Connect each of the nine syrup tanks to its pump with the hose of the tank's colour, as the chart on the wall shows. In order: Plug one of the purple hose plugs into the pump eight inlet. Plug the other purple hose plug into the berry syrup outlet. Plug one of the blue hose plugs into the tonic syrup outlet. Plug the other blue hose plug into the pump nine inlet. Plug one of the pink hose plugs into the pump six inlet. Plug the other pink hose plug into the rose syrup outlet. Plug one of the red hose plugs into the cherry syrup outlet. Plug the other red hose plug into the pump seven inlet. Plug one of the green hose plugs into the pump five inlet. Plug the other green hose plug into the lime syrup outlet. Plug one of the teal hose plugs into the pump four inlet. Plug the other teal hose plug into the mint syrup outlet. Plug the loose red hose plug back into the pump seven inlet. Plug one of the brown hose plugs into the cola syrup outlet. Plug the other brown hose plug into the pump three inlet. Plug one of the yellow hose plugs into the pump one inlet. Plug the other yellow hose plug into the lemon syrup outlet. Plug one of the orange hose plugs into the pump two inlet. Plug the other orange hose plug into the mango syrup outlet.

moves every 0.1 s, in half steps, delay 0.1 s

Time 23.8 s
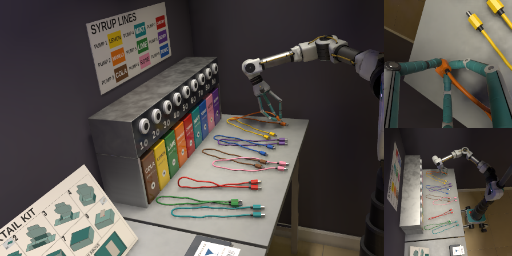C524 R590686679539588473427547549012t500481698i507503698m491504698e646600666

R417478445502536502500
R403498439500538500500
R403518437500540500500
R423540448500538500500
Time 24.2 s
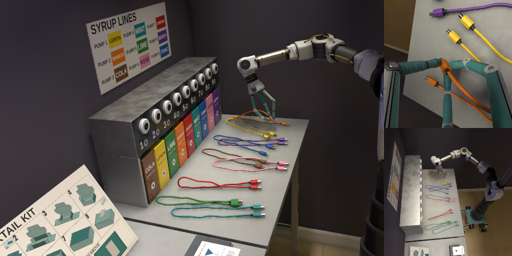C524 R579683672533589468436546561012t500480698i507503698m491504698e640598664

R446554463500534500500
R471556478500524500500
R487550489
R496538494500506502500
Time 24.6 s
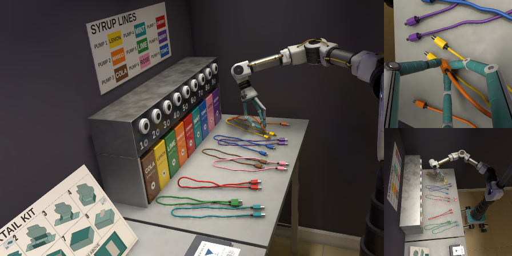C524 R569689665528588463447547571012t500480698i507503698m491504698e632602661

R500526496t500509497i489493495m512492495
Rt500503499i496497498m504497498
Rt500500501i501500500m500501500
R502506496500500500500t500499500i501501500m499501500
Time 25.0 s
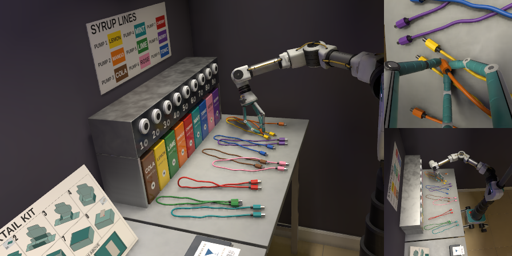C524 R567695664526588461450547573013t500479698i508503698m491504698e632604661

Rt500499500i501501500m499501500
Rt500499500i501501500m498500500
Rt500496500i506504500m494503500
Rt500494501i513508501m491505501
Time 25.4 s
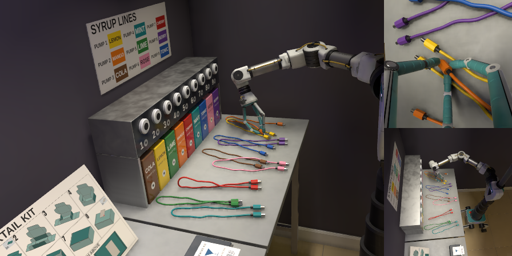C524 R567696664526588461450547573018t500477698i509504698m489506698e632605661

Rt500494501i515510502m492506501
Rt500497501i515511503m492506502
R502498496t500501500i513510503m493506502
R502484498t500504500i512510503m494506502e494492498
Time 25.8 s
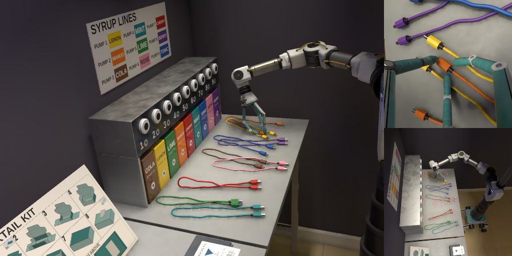C524 R567695664526588461450547573034t500470700i518508697m482509698e632605661

R502466498t500503500i505506503m499503502e498480498
R502450498t500505500i499501501m503500500e502478500
R502440496t500505500e502476500
R504452496t500505500i495497499m503498499
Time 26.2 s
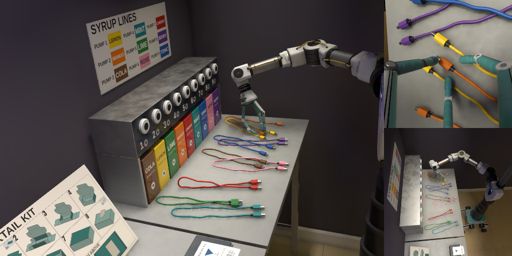C524 R567693664526588461450547573042t500473700i526515700m478513700e632602661

R502468496i496498500m501499500
Rt500504499i494497499m506496499
Rt500501500i499499500m500499500
Rt500499500i499500500
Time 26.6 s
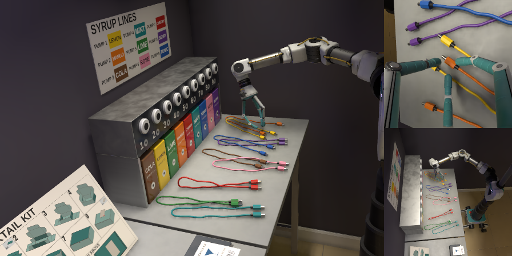C524 R567686664526588461450547573028t500480699i519511699m483510699e633600661

Ri501500501
R501492490500498500500t500499500
R498474462504490502500
R494452424506480506500
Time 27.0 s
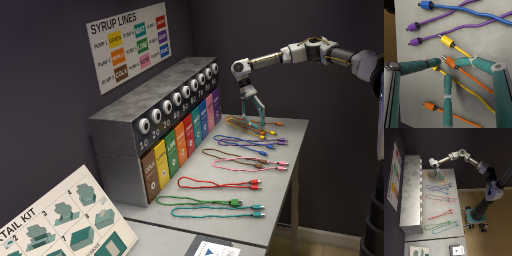C524 R567686664526588461450547573029t500479699i518510700m482510699e633599661

R491438373510468509500
R489440337510462509500e508456496
R487470333510460509500
R490500353508464506500
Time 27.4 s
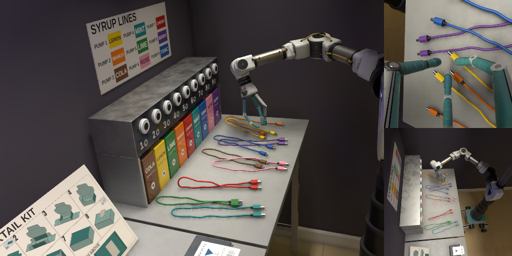C524 R567680653527590467441543569029t500479699i518510700m482510699e636594662

R495516400506474504500
hold
hold
hold
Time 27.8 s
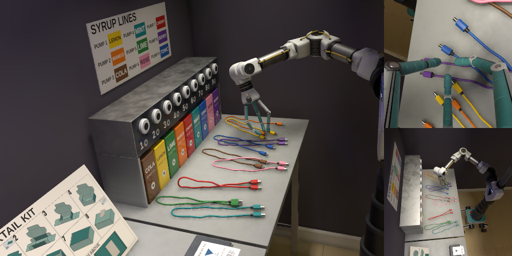C524 R565680632530593477428538558029t500479699i518510700m482510699e633592660

hold
hold
R507520486
R513540477
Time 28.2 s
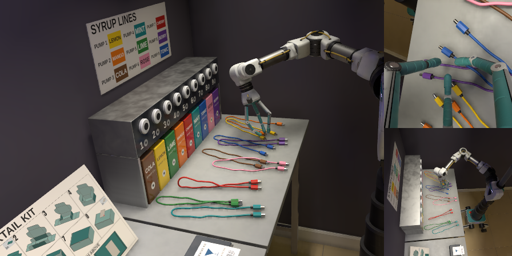C524 R565680631530593477427538557029t500479699i518510700m482510699e633592660

R518560469
R520564467e500522504
R515558473500500502500
R509548482
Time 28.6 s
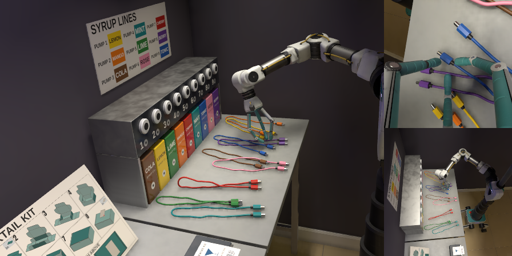C524 R567687628530593477427538557029t500479699i518510700m482510699e633595661

R505540490
R502532494
R504522494
R508512492
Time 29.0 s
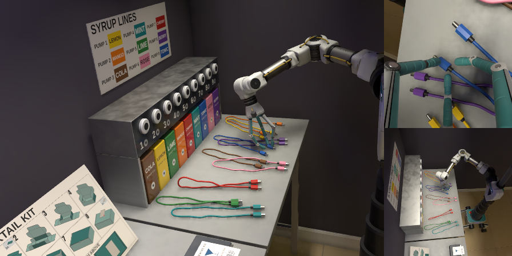C524 R568695626529593476427537557030t500477699i518510700m482510699e633598661

R511510491t500503500
R513510491500500498500t500500501i497499499m502499500
R510512493494500492500t500498500i495498500m504498500
R508514492489500483500
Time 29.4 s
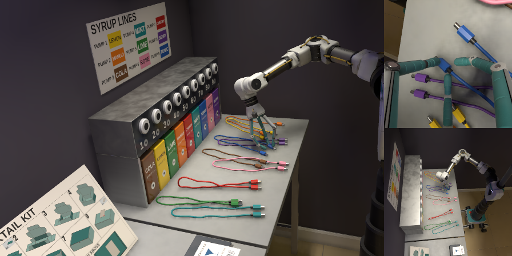C524 R569695625530592476427538557029t500477699i517510699m483509699e633598661

R504512496487500483500i497498500m503499500
Rt500499501i497499501m503499501
Ri497500501
R506504494m498503501
